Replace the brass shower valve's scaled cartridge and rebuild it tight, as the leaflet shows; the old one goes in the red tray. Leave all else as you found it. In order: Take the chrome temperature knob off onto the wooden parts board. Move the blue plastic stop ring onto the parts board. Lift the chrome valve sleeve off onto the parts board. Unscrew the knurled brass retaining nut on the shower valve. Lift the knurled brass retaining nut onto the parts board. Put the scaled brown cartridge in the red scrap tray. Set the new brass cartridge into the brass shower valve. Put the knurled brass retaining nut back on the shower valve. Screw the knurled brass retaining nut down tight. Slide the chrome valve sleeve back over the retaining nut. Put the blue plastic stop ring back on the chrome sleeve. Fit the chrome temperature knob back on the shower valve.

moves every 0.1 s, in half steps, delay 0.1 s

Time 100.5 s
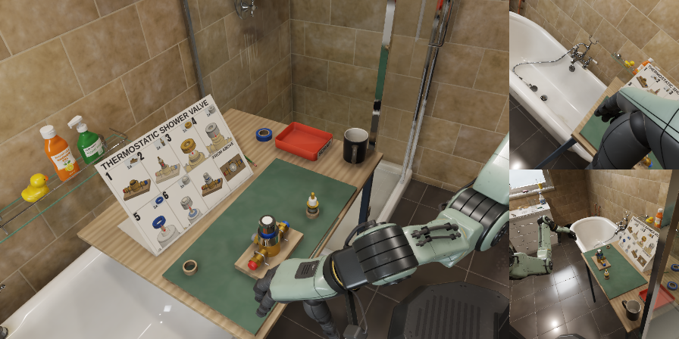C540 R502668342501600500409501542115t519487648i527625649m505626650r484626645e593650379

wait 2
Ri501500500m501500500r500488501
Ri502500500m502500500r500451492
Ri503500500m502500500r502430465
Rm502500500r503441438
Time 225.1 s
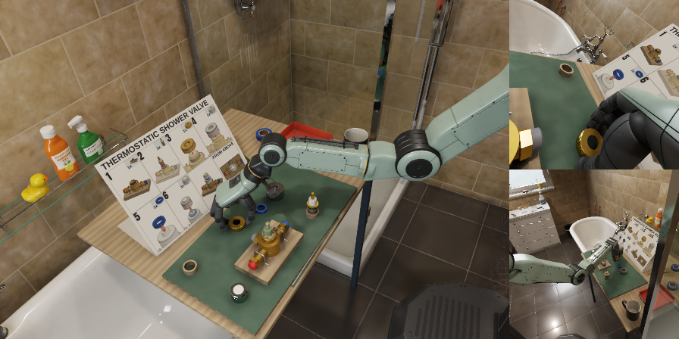C540 R467709440501600500400501493047t519521648i531587650m508587650r486551567e582651433

Rt500499500m500502500r500499506
Rt500501500i499500500m501500500r500499507
Rt500502500i500498500r500499506
Ri500497500r500499505
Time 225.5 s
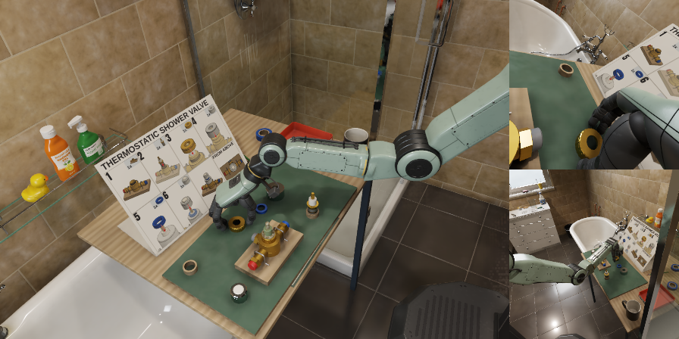C540 R467709440501600500400501493055t519519649i531595650m508592650r486550575e582651433

Ri500498500
hold
R500498500
R500492500
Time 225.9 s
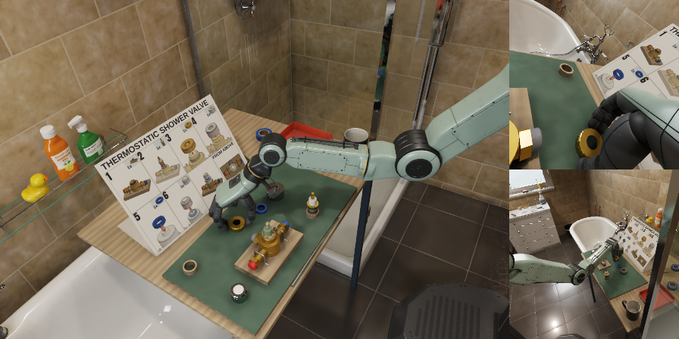C540 R467709440501600500400501493052t520520649i531592650m508592650r486549580e582651433

R500482500
R500466500
R500452500500502500500
R500436500500506500500
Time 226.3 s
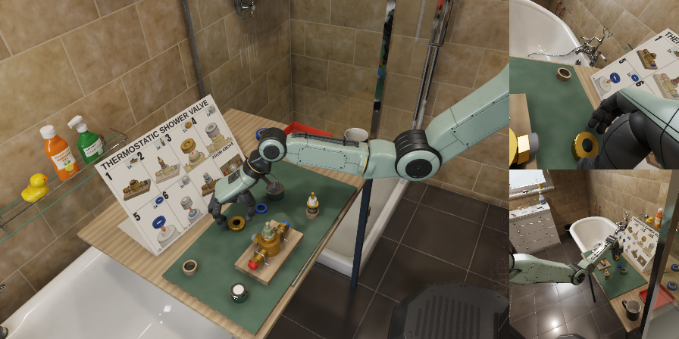C540 R467703440501600500400501493052t520521649i531592650m508592650r486549580e582651433

R500426500500510500500
R500420500501514498500
R503420497501516498500
R510422488500516500500
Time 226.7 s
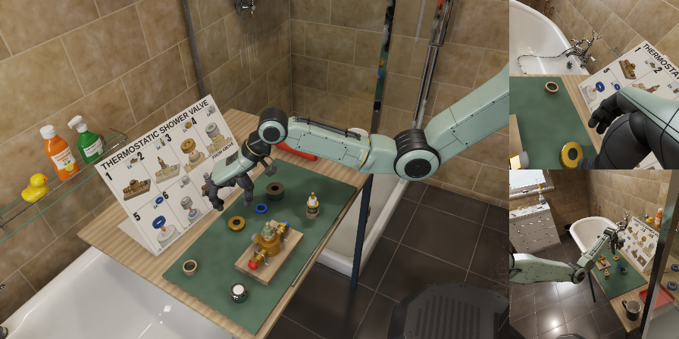C540 R467687440501600500400501502052t520521649i531592650m508592650r486549580e581650432

R522434475500518500500
R539458459501518498500
R551482446501518498500
R555496439501518498500
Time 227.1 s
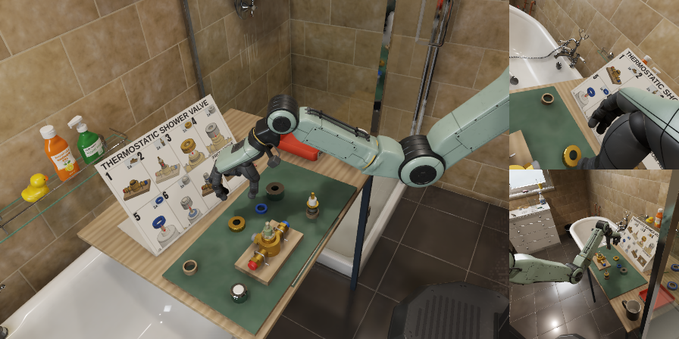C540 R473675433500600500401500516052t520521649i531592650m508592650r486549580e582652428

R553500438501516498500
R555508439501516498500
R552518442501518498500
R539536457501518498500
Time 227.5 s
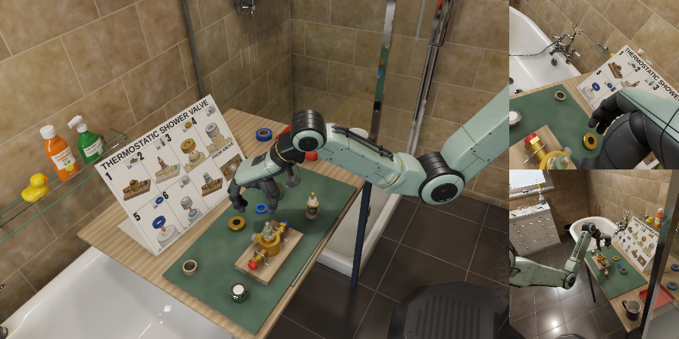C540 R485675420500600500404500529052t520521649i531592650m508592650r486549580e591659420

R525552472501516498500
R513554485501514498500
R504544495501512498500
R500528500
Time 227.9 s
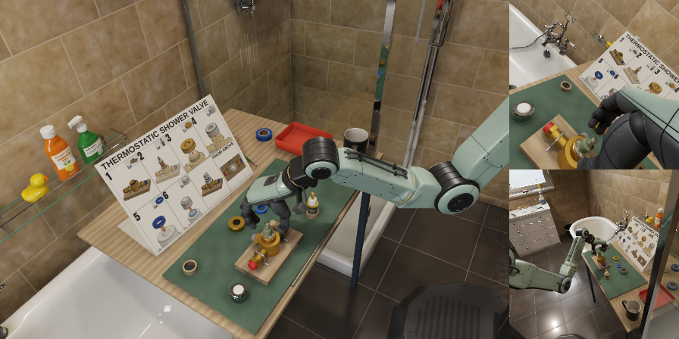C540 R490685415501600500409501541052t520521649i531592650m508592650r486549580e598663415

R500514500
R500506500
hold
hold
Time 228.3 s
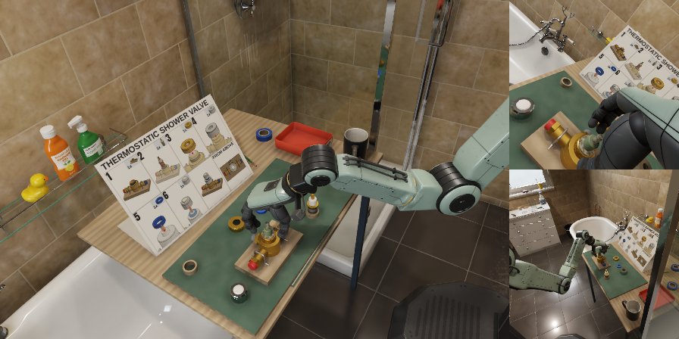C540 R490689415501600500409501542052t520521649i531592650m508592650r486549580e599664415

Rm500499500
R500496500t500504500i500496500m500496500
Rt500505500i500495500m500495500
R500496500i500495500m500495500
Rt500504500i500495500m500495500
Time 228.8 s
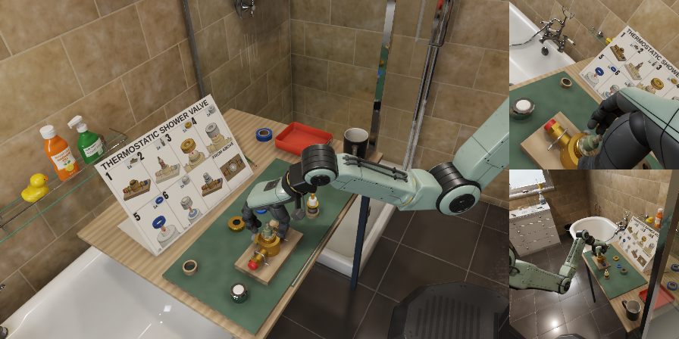C540 R490688415501600500409501542044t520524649i531587650m508588650r486549580e599664415

Rt500504500i500495500m500495500
Rt500504500i500495500m500495500
Rt500504500i500495500m500494500
Rt500504500i500495500m500494500
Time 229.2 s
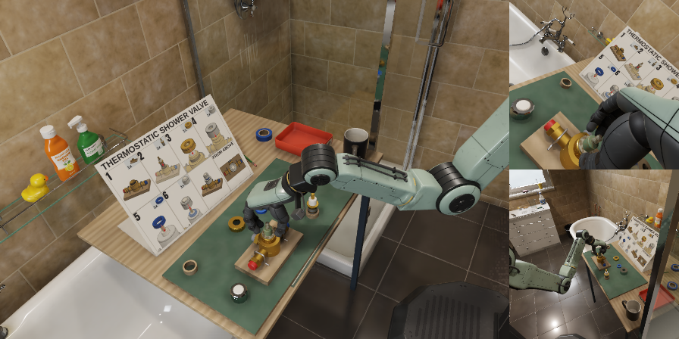C540 R490688415501600500409501542034t520529649i531581650m508581650r486549580e598664415

Rt500505500i500495500m500494500
Rt500505500i500495500m500494500
Rt500505500i500495500m500494500
Rt499505500i500495500m500494500
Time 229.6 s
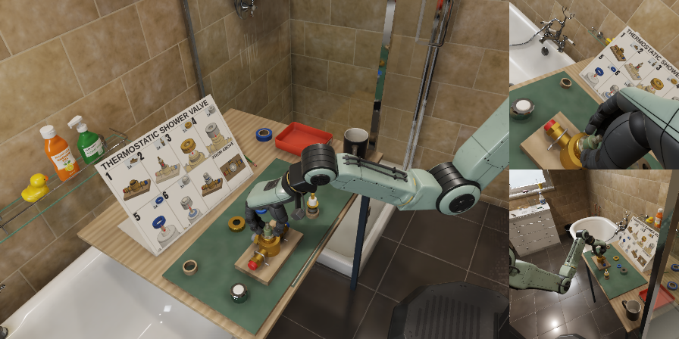C540 R490688415501600500409501542021t520534649i531575650m508574650r486549580e598664415

Rt499505500i500495500m500494500
Rt499500500i500495500m500500499
Ri500494500
Rt501511497i499496498m499493497r500500499
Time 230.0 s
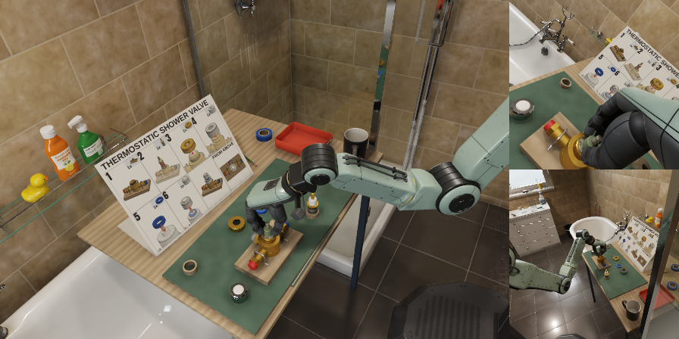C540 R490688415501600500409501542016t519536649i531570650m509572651r486549580e598664415

Rt502524492i498492496m499486495r500500497
Rt503528490i498489495m499485494r500500496
Ri498489496
Rt503526491r500500497
